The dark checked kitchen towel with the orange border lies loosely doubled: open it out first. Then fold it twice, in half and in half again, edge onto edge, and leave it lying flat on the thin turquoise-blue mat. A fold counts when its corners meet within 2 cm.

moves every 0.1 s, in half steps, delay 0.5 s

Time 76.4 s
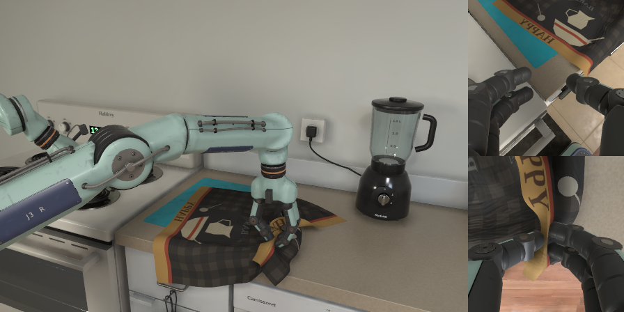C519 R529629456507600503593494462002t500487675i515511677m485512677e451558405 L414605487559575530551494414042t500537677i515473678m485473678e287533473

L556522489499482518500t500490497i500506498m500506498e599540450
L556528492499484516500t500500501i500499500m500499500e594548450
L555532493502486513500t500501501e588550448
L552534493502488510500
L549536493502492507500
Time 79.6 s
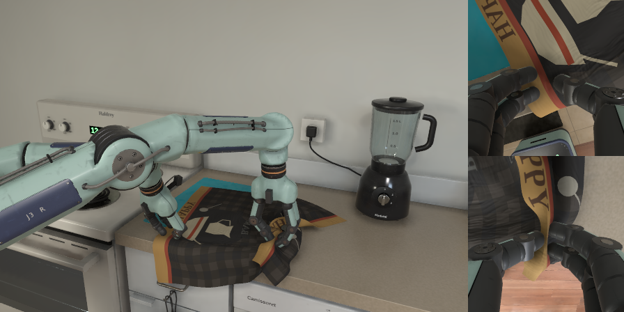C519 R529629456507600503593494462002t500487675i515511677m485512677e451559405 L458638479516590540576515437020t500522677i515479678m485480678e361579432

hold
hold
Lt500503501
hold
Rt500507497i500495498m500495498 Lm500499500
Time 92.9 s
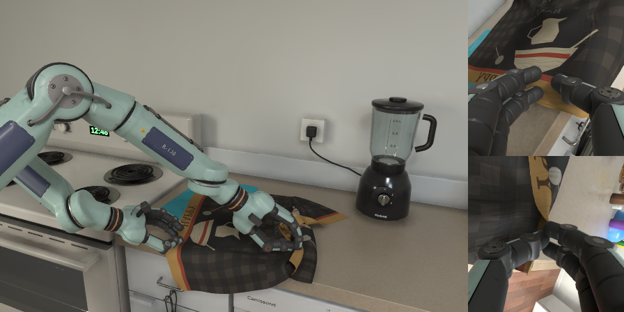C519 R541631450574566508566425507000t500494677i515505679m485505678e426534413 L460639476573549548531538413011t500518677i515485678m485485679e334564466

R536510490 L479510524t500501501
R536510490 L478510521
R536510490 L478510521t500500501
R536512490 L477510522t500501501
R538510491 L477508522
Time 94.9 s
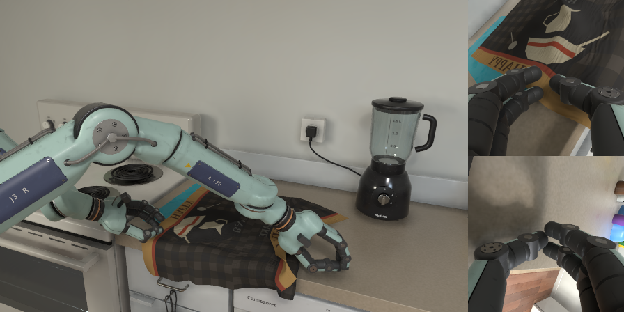C519 R566637441574566508566425507000t500492677i515507679m485506678e446547403 L445640489573549547531538413009t500516677i515485678m485485679e320562475

R474442520519506512500t500498500i500502500m500502500 L440442510491506489500t500503500i500496500m500495500
R458444532531506517500i500501500m500501500 L417450511487510485500t500501500i500498500m500498500
R447444538539508522500t500494500i500505500m500505500 L407452513485512484500t500504500i500495500m500495500e368482542
R440448540542510528500t500498500i500502500m500502500 L406454515484512482500t500501500i500498500m500498500
R436450544544510532500t500496500i500505500m500505500 L409454514485510481500t500504500i500495500m500495500
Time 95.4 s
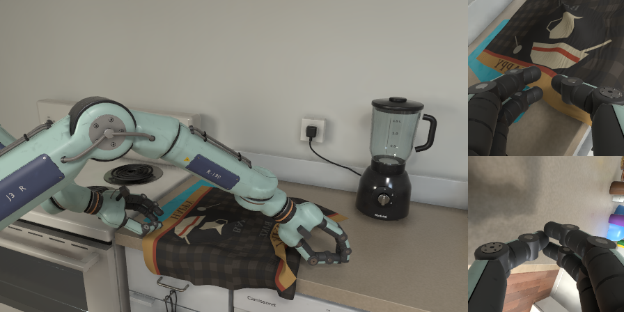C519 R566631442574567509566425506000t500492676i515506678m485506678e446543400 L444633489573550547530538413013t500519677i515484678m485484678e317557475

R436452544546510533500t500499500i500502500m500502500 L409456514486510482500t500501500i500498500m500499500
R436454544544512535500t500495500i500505500m500505500 L410454513486512482500t500504500i500496500m500496500e367496506
R438454544543512533500t500498500i500502500m500502500 L411454514486512482500t500501500i500499500m500499500e371490494
R440456543540510533500t500496500i500504500m500505500 L411456514486512482500t500504500i500496500m500496500e376490485
R442460540539510535500t500499500i500501500m500502500 L413458513486510482500t500501500i500499500m500499500e380500480
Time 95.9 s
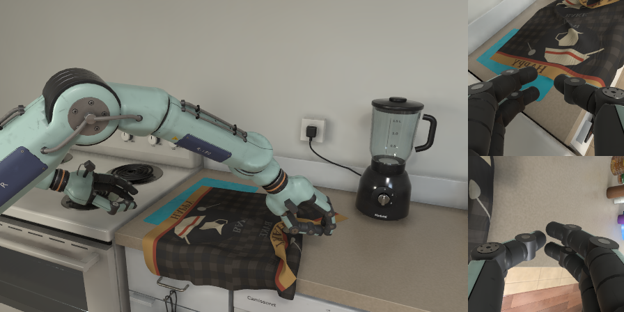C519 R552614451562574525578441479000t500488676i515510678m485509678e444529383 L421617492583543535527523407021t500523677i515479678m485479678e282550485

R448464537534508534500t500496500i500505500m500505500 L421462510488510484500t500504500i500496500m500496500e387518484
R453468533528508528500t500493500i500507500m500507500 L434470510489510485500t500506500i500494500m500494500
R471482523518504519500t500490500i500510500m500510500 L459482509492506490500t500509500i500491500m500490500
Rt500489500i500511500m500511500 L483496506t500511500i500489500m500489500
Rt500489500i500512500m500511500 Lt500511500i500488500m500488500
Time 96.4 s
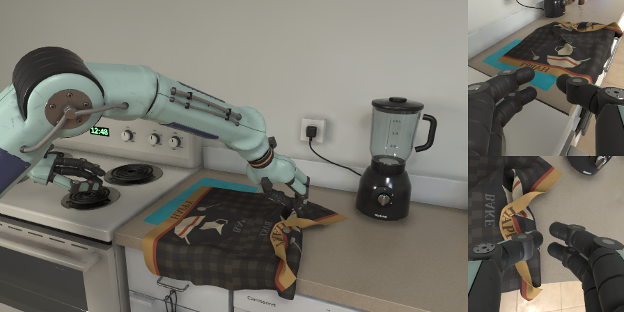C519 R535601462544576548587479455008t500484677i515514678m485515678e443524371 L398604494592533522521508403029t500527677i515475678m485475678e250548483

R504506501t500489500i500512500m500512500 Lt500512500i500488500m500489500
Rt500489500i500512500m500512500 Lt500511500i500488500m500488500
Rt500489500i500512500m500512500 Lt500512500i500488500m500488500
Rt500489500i500512500m500511500 Lt500511500i500488500m500488500
Rt500488500i500511500m500511500 Lt500512500i500489500m500488500
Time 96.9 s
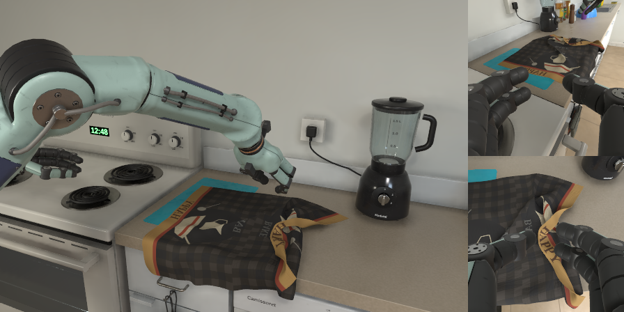C519 R527595467534573559586502449031t500472677i515526678m485526678e443523367 L386598495595527516516500401051t500538677i515464678m485464678e236553481

Ri500509500m500509500 Lt500511500i500489500m500489500
Ri500505500 Lt500510500i500490500m500490500
hold
hold
hold
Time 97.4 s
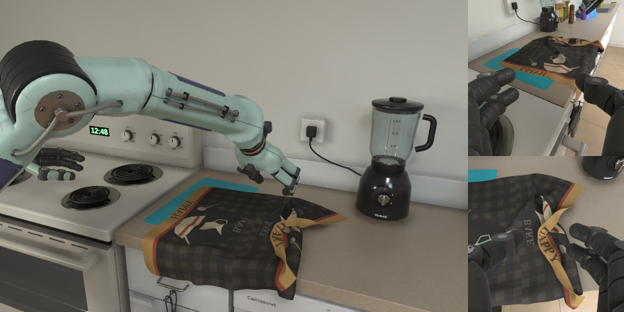C519 R527595467534573560586502449066t500455677i515544678m485543678e443523367 L386599495595527516516500401087t500555677i515446678m485446678e236553482

R506530487486498506500t500502500i500498500m500498500
R513556471471494511500t500505500i500495500m500495500
R518578459461492516500t500509500i500491500m500491500
R519586455456490519500t500511500i500489500m500489500
R520588454454488521500t500511500i500489500m500488500
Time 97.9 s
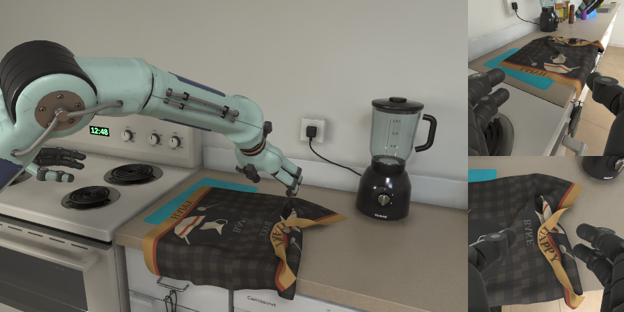C519 R527595467534573560586502449079t500449677i515550678m485550678e443523367 L386599495595527516516500401109t500566677i515435678m485435679e236553482

R521586457456488522500t500502500i500499500m500499500e532580569
R516584461461490519500t500506499i500495499m500496499e529580567
R511580473470492516500t500503500i500497500m500498500
R508570483481494509500t500504500i500495500m500495500
R507560493t500501500i500500501m500500501
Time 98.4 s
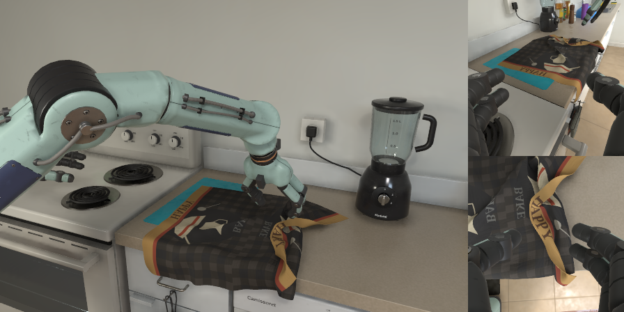C519 R530612457520591537589499455060t500458677i515541678m485541678e450535379 L386598495595527516517500401109t500567677i515435678m485435679e236553482

R504546498497500500500t500506499i500496500m500497500
R500538503t500501500i500499500m500499500
R502526504t500503499i500497499m500497499
Rt500498501i500500499m500499500
Ri500501500
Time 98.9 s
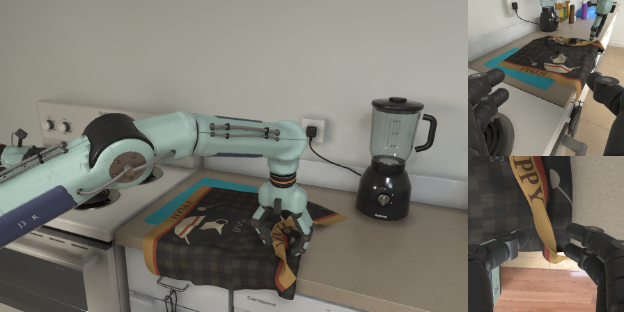C519 R533632448505599514593500462047t500465677i515534678m485535678e456553391 L386599495595527516517500401109t500567677i515435678m485435679e236553482

R500502503i500501501
Rt500499500
hold
R503506503
R503514503
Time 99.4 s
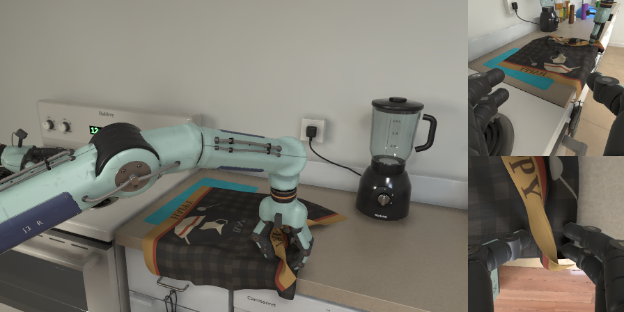C519 R533638448505599513593500462043t500468676i515532678m485533678e457555392 L386599495595527516516500401109t500567677i515435678m485435679e236553482

R501514501
R500510503
R500504503
hold
hold
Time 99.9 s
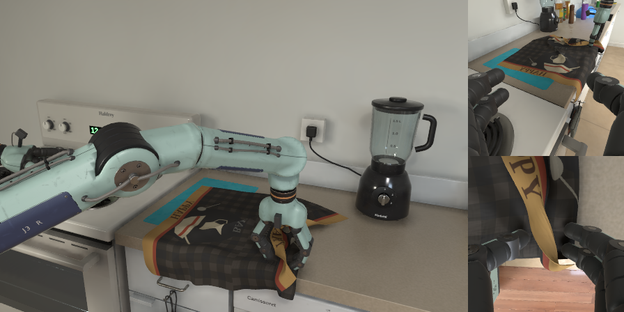C519 R533638448505599513593500462045t500466677i515533679m485533678e457555391 L386599495595527516516500401109t500567677i515435678m485435679e236553482

hold
R504504501t500502500i500498500m500499501
R507504501t500504500i500495499m500495500
R508504500t500505500
R507506501t500504499i500496499
R507504501499500499500t500509498i500493499m500494499
R507504501t500512496i500490498m500491498
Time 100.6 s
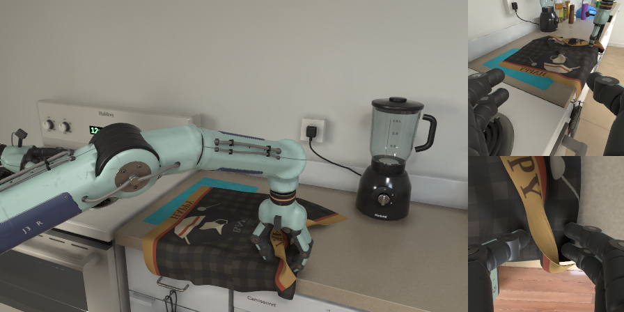C519 R533640448505599513593500462045t500466677i515533679m485533678e457555392 L386599495595527516516500401109t500567677i515435678m485435679e236553482

R507504501
R508504500t500508498i500493498m500493498
R508502500i500495499m500495499
R508504500t500504500i500496500m500496500
R506504500499500499500t500503500i500496500m500496500
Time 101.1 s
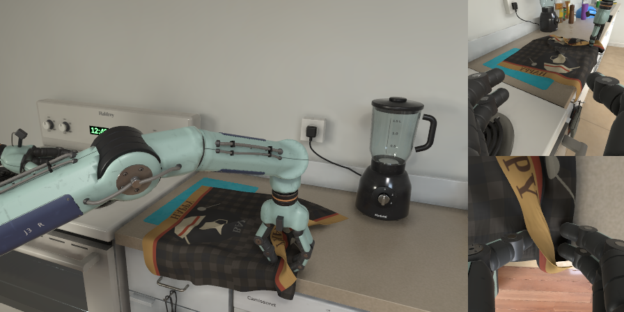C519 R534640448506599512593499462026t500477675i515524677m485525677e458557392 L386599495595527516516500401109t500567677i515435678m485435679e236553482

R506504500t500503500i500496500m500496500
R507502501t500504500i500496500m500496500
R508504500499500499500i500496500m500496500
R508504500500500497500t500504499i500496499m500496499
R507502501500500497500t500504499i500496499m500496499
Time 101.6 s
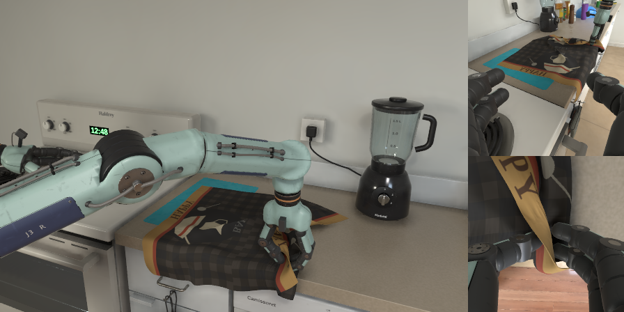C519 R536640447506599512593499462009t500485673i515516676m485517676e458558392 L386599495595527516516500401109t500567677i515435678m485435679e236553482

R506504500498500496500
R507504501t500504499
Ri500497500m500497500
R503504503499500499500t500504499
Rt500504499i500496499m500496499
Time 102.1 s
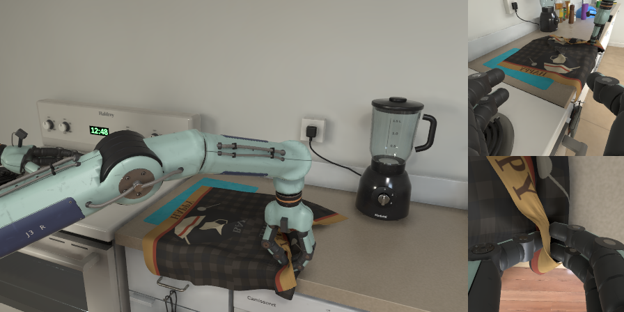C519 R537640446508599512593497462000t500489673i515511675m485512675e458558392 L386599495595527516516500401109t500567677i515435678m485435679e236553482

Rt500505499m500496499
Ri500495498
Rt500506498m500495499
hold
R504498501
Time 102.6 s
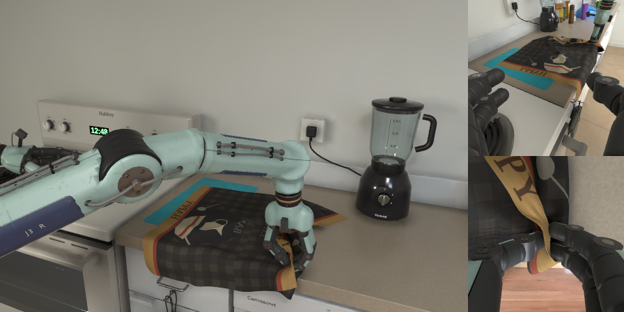C519 R538640446510599511593495462000t500489674i515510676m485511676e458558392 L386599495595527516516500401109t500567677i515435678m485435679e236553482

R510486501501500499500i500494498
R515474498504500496500t500506498
R518462498503500494500i500495499m500496499
R518460498503500494500t500506498
R518466501503500494500i500494499m500496499
R514478499i500494498m500495498
R508490500t500507497
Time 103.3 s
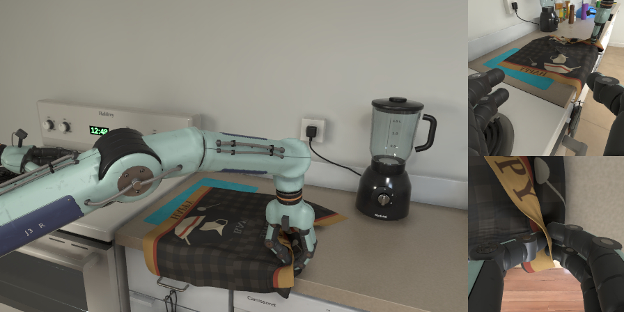C519 R539637446511599512592494462000t500491674i515509676m485509676e458557392 L386599495595527516516500401109t500567677i515435678m485435679e236553482

Ri500494498
hold
R502502504
hold
hold
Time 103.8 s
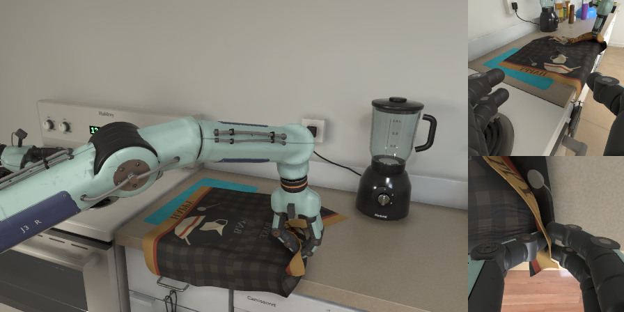C519 R543629445515598514592491462000t500491674i515509677m485509676e457554391 L386599495595527516516500401109t500567677i515435678m485435679e236553482

hold
R504502501
R514502494503500497500
R529502486507500493500
R539502478511500491500
R543504477511500491500
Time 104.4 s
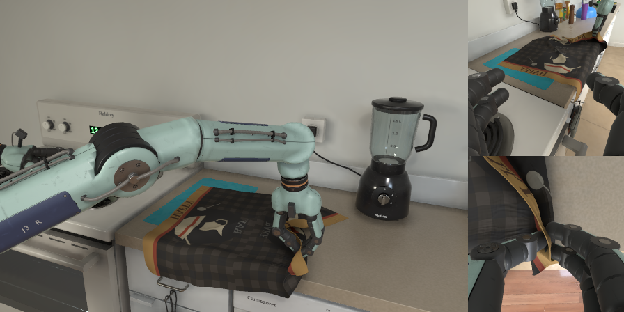C519 R543629445515598513592491462000t500491674i515509677m485509676e457555391 L386599495595527516516500401109t500567677i515435678m485435679e236553482

R540514480507500493500
R535522483504500493500
R530526484503500494500
R522522488
R514514494501500499500
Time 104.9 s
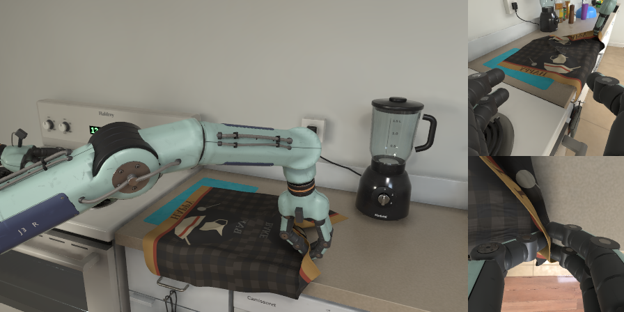C519 R549629441520596519592489462000t500491674i515509677m485509676e458554387 L386599495595527516516500401109t500567677i515435678m485435679e236553482

hold
hold
hold
hold
hold
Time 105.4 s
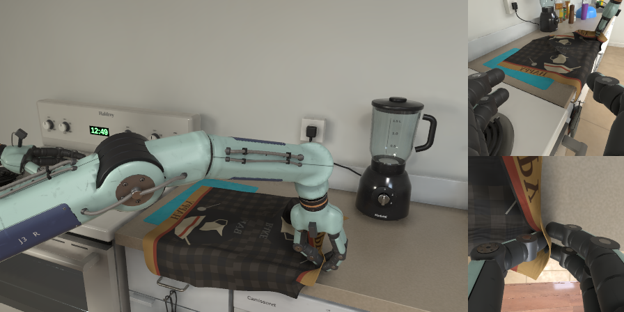C519 R556633437524595522591486461000t500491674i515509677m485509676e461557383 L386599495595527516516500401109t500567677i515435678m485435679e236553482

Rt500506498i500495498m500496499
Rt500498499i500502499m500503500
Rt500488502i500511501m500512502
Rt500483502i500515501m500516502
hold
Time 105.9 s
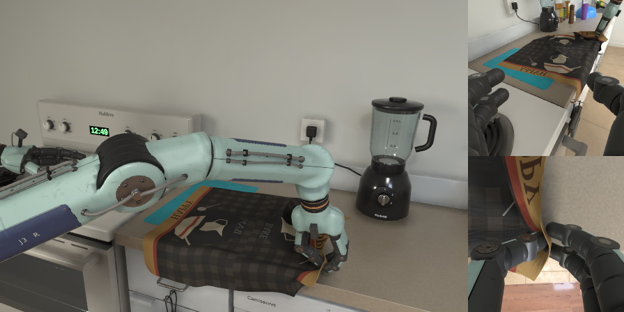C519 R556633437524595522591486461000t500491674i515509677m485509676e461557383 L386599495595527516516500401109t500567677i515435678m485435679e236553482

Ri500508501
hold
hold
R507504501498502496500t500499500m500501500
R517506496495502485500i500501500
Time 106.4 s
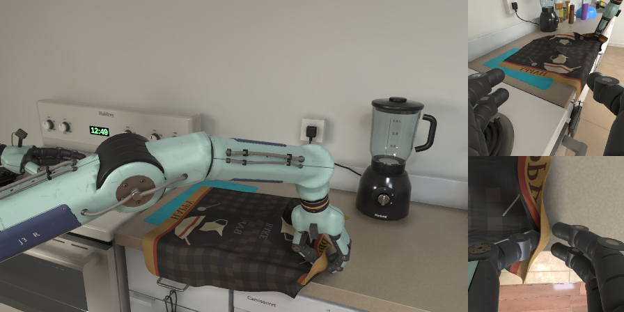C519 R556633437524595522591486461023t500477676i515521678m485522678e461557383 L386599495595527516516500401109t500567677i515435678m485435679e236553482

R528506490493504472500t500498500i500502500m500502500
R538504485490506464500t500498500
R540496488490506461500t500498500i500502500m500502500
R539478492491504462500t500496500i500504500m500504500
R527452500494504468500t500498500i500502500m500502500
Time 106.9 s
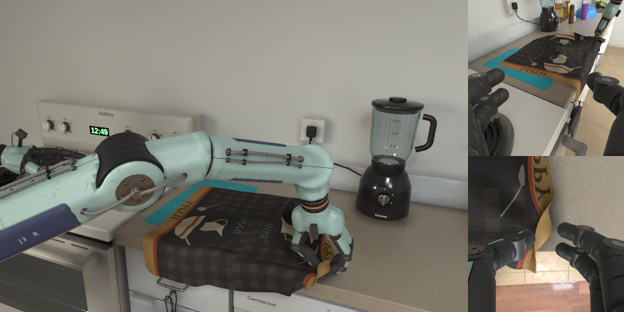C519 R557634437527594521590483461028t500474677i515525678m485525678e461557383 L386599495595527516516500401109t500567677i515435678m485435679e236553482

R506424514499502483500t500495500i500505500m500505500
R485412532507500498500t500498500i500502500m500502500 L500502503
R464422546517500508500t500496500i500505500m500504500
R449440559523498513500t500499500i500502500m500501500e481458467
R438452568529498516500t500496500i500504500m500504500
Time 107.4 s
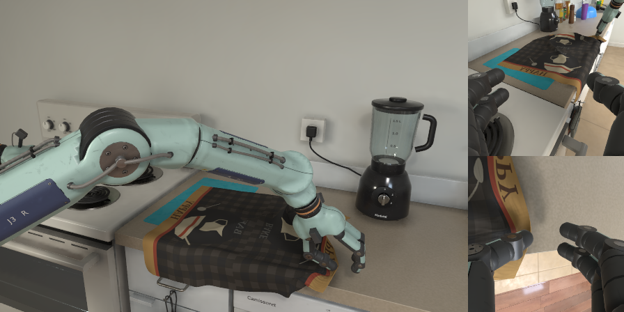C519 R568629433557581512578452460036t500470677i515529678m485529679e454545386 L386599495595527516516500401109t500567677i515435678m485435679e236553482

R436458571533498517500t500498500i500501500m500502500
R433462571535496518500t500495500i500504500m500505500
R434464570535496518500t500499500i500501500m500501500
R434464570536496519500t500496500i500504500m500504500
R438466568534496520500t500499500i500502500m500501500
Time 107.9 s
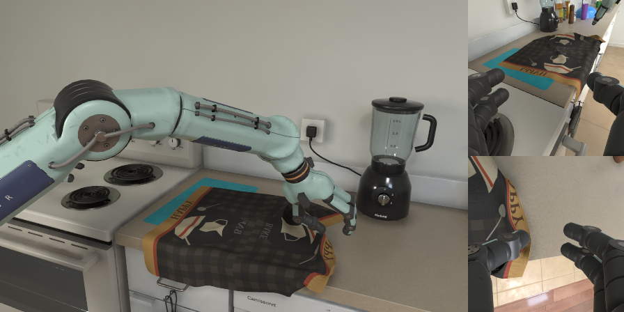C519 R559611444554581523579460454044t500466677i515533678m485532679e450536383 L386599495595527516516500401109t500567677i515435678m485435679e236553482

R445470561529496518500t500495500i500505500m500505500
R458478546523496513500t500493500i500507500m500507500
R479492527t500492500i500508500m500508500
R495500509t500495500
hold
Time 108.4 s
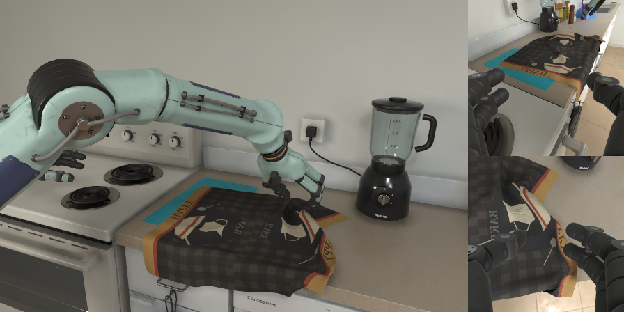C519 R539599464539577551585492448053t500461677i515537679m485537679e446528375 L386598495595527516516500401109t500567677i515435678m485435679e236553482

hold
hold
hold
hold
hold
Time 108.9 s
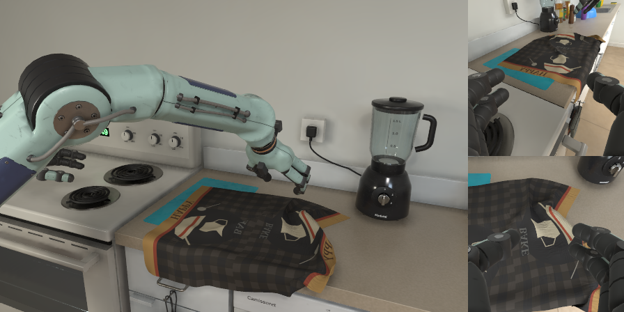C519 R534595470534573559586502449069t500454677i515545679m485545679e445527373 L386598495595527516516500401109t500567677i515435678m485435679e236553481

R501504501
hold
R500504503
hold
R499504504t500501500i500499500m500499500
R490512520501500499500t500505500i500495500m500495500
R477520541503498494500t500508500i500492500m500492500
R463530561504496490500t500510500i500489500m500489500
R455536570505496486500t500511500i500489500m500488500
R451538577505496486500t500511500i500488499m500488499
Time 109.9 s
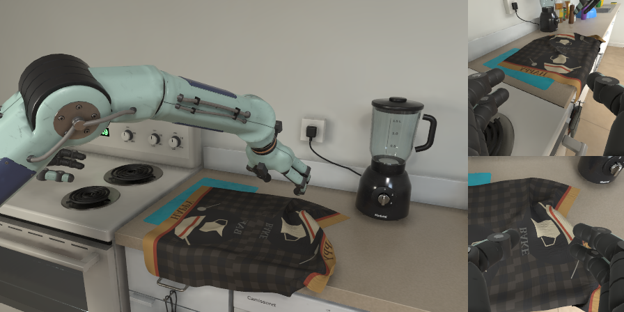C519 R533596470534573560586502449069t500453677i515545678m485545679e445527372 L386598495595527516516500401109t500567677i515435678m485435679e236553481

R450538579505496486500t500512500i500488500m500488500
R450538579505496486500t500511500i500488500m500488500
R450538576505498486500t500511500i500489500m500489500
R451538577505498486500t500504499i500497499m500496499
R450536579503496484500t500501500i500499500m500498500
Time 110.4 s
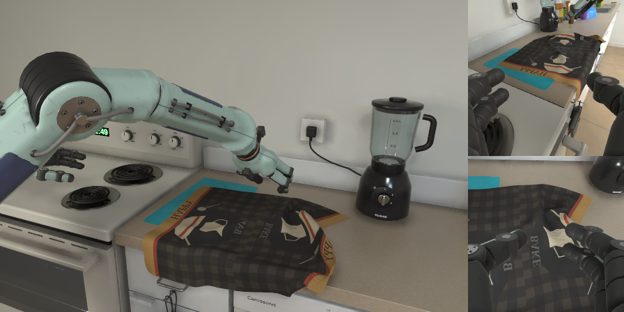C519 R524602485538567563587496452041t500468677i515532678m485531679e443527379 L386598495595527516516500401109t500567677i515435678m485435679e236553481

R451538577503496484500t500502500i500497500m500498500
R451538577505498486500t500505499i500496499m500496499
R451538577505498486500t500501500i500499500m500499500
R451538577503498484500t500500501i500499500
R451538577503498484500t500499500m500500501e431528586
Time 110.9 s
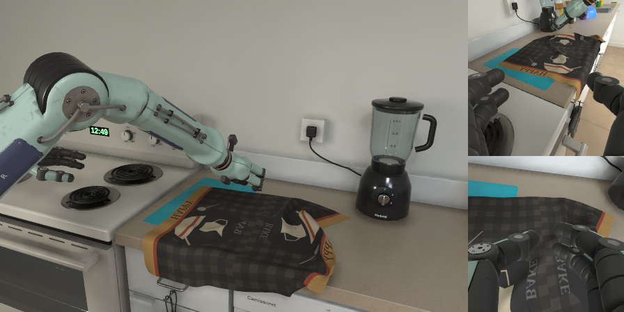C519 R511611505544559567588486454017t500479676i515520678m485519678e435528396 L386598495595527516517500401109t500567677i515435678m485435679e236553481

R450538579503498484500m500499500
R450538579503498484500t500501500m500499500
R451538577503498484500
R453540576503498484500
R453540576503498484500
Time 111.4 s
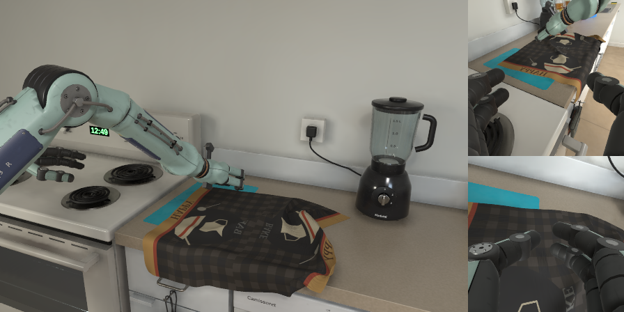C519 R498620525550550571587476456013t500481677i515517678m485517678e421535418 L386598495595527516517500401109t500567677i515435678m485435679e236553481

R463544558504500487500
R476546535
R492542515
R499534507501500499500
R501526501
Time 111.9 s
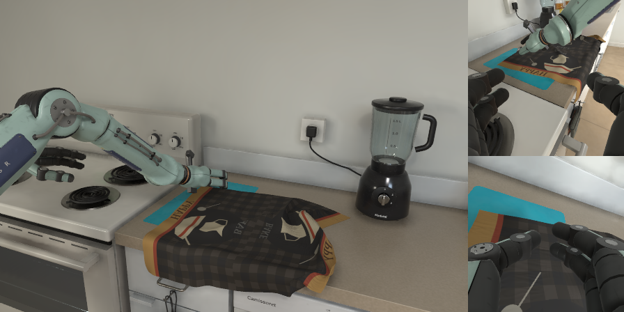C519 R487628543554542573584467457012t500482677i515517678m485516678e408546434 L386598495595527516517500401109t500567677i515435678m485435679e236553481

hold
hold
hold
hold
R501510501
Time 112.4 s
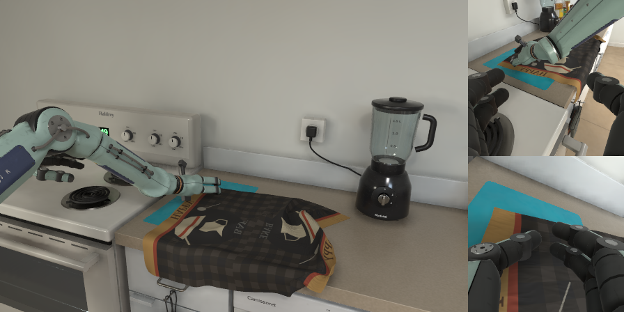C519 R482638549556538574582464456012t500482677i515517678m485516678e400559443 L386598495595527516516500401109t500567677i515435678m485435679e236553482

R501516501
hold
R502508504
hold
hold
hold
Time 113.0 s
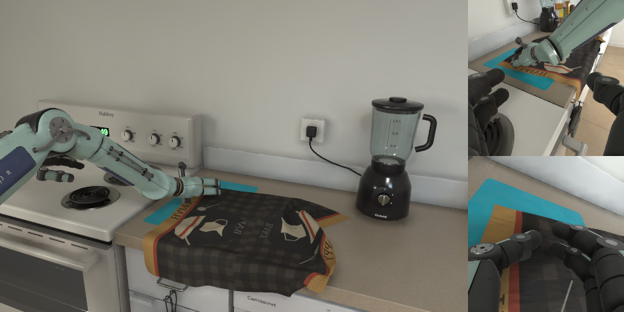C519 R482639549556538574582464456012t500482677i515517678m485516678e400560443 L386598495595527516516500401109t500567677i515435678m485435679e236553482

R501506501
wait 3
R500506503
R500508503
hold
Rt500499500
